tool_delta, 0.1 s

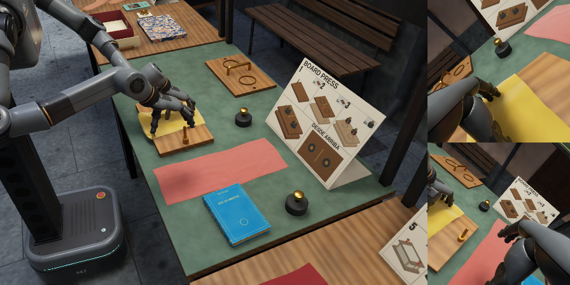R -143 696 907, 0 100 0, 89 0 45, 96, tips 17 -13 122, 29 106 123, 6 107 124, -18 107 121. L -147 855 1184, -6 100 -2, -91 -7 -40, 91, tips 16 5 124, 29 -101 125, 6 -103 124, -17 -98 122. Base. Camera 899, 0 65 76, 100 1 0

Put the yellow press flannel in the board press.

R500501500t499501500i500500500m500499500r500499500 L500495501499500500505t501504499i500497500m500492500r499495499 B500500500
